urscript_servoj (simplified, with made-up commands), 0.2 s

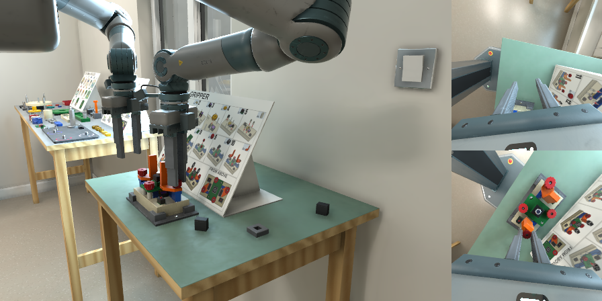R joints 68 27 -110 130 -125 81 -10, 348 -86 91, -1 -1 -100, 87 49 -1, 23. L joints 78 39 -126 138 -131 70 -140, 331 191 100, 0 0 -100, 94 34 0, 50. Torso joints 918. Base. Camera -1 -801 367, 55 80 -25, 83 -56 0
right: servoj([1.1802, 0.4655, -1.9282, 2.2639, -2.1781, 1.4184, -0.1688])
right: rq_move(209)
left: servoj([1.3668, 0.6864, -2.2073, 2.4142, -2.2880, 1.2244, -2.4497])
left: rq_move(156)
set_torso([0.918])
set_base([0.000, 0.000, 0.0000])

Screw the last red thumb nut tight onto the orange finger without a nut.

right: servoj([1.1875, 0.4621, -1.9418, 2.2662, -2.1926, 1.4124, -0.2113])
right: rq_move(211)
set_base([0.000, 0.000, -0.0004])
